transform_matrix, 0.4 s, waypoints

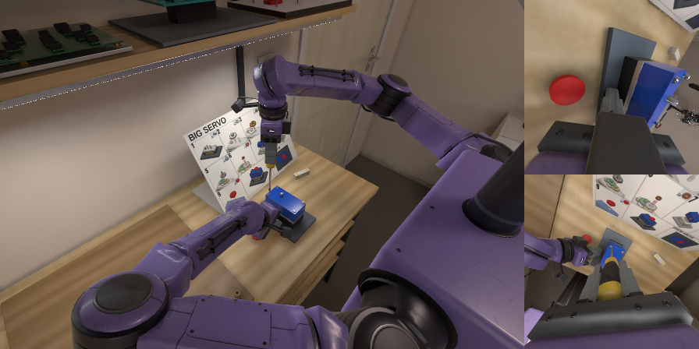R 481 19 1110, 0 0 -100, 68 -73 0, 30. L 418 46 889, 7 -63 -77, 8 -77 64, 0. Base. Camera 108 388 1523, 54 -49 -68, -67 -75 1
right matrix: 0.734 0.680 0.001 0.481 0.680 -0.734 0.001 0.019 0.001 0.000 -1.000 1.110; gripper: 0.030
left matrix: 0.994 0.082 0.071 0.418 0.108 -0.767 -0.632 0.046 0.003 0.636 -0.772 0.889; gripper: 0.000
base: 0.000 0.000 0.000

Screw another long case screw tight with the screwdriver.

right matrix: 0.093 0.996 0.000 0.484 0.996 -0.093 0.002 -0.012 0.002 0.000 -1.000 1.110; gripper: 0.020
left matrix: 0.994 0.083 0.069 0.418 0.108 -0.771 -0.628 0.046 0.001 0.631 -0.776 0.885
